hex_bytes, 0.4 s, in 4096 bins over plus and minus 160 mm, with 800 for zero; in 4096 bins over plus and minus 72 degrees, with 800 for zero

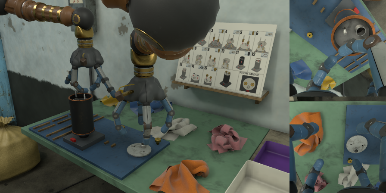R -3 371 732, 0 100 0, -13 0 99, 112, tips 0 -66 179, 65 0 178, 0 66 178, -65 0 178. L -226 322 972, 0 100 0, -61 0 -79, 12, tips 0 16 163, 144 0 159, 0 -16 162, -144 0 159. Base. Camera 540, 0 33 94, 100 0 0

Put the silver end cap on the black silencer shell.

8008008008008008006CA8008008008008008008008008008008008008147F86D4800800800F018008008008008008008008008007F38007EE800800800
